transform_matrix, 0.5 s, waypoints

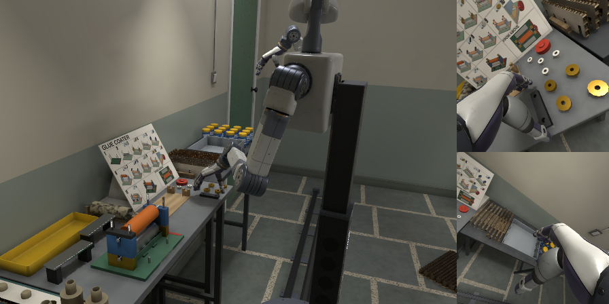R 340 -422 515, 0 0 -100, 100 0 0, 96, tips 15 -12 123, 21 106 124, 4 106 125, -13 107 122, -28 104 102. L 433 25 37, 2 0 -100, -100 -9 -2, 96, tips 16 12 123, 21 -106 124, 4 -106 125, -13 -107 122, -28 -105 102. Base. Camera -241 1412 701, 37 -88 -30, -91 -40 4
right matrix: 0.000 1.000 0.000 0.340 1.000 0.000 -0.001 -0.422 -0.001 0.000 -1.000 0.515; gripper: 0.096; thumb: 0.015 -0.012 0.123; index: 0.021 0.106 0.124; middle: 0.004 0.106 0.125; ring: -0.013 0.107 0.122; little: -0.028 0.104 0.102
left matrix: 0.088 -0.996 0.015 0.433 -0.996 -0.088 0.003 0.025 -0.002 -0.016 -1.000 0.037; gripper: 0.096; thumb: 0.016 0.012 0.123; index: 0.021 -0.106 0.124; middle: 0.004 -0.106 0.125; ring: -0.013 -0.107 0.122; little: -0.028 -0.105 0.102
base: 0.000 0.000 0.000

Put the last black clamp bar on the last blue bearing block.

left matrix: 0.088 -0.996 0.016 0.432 -0.996 -0.088 0.002 0.027 -0.001 -0.016 -1.000 0.014
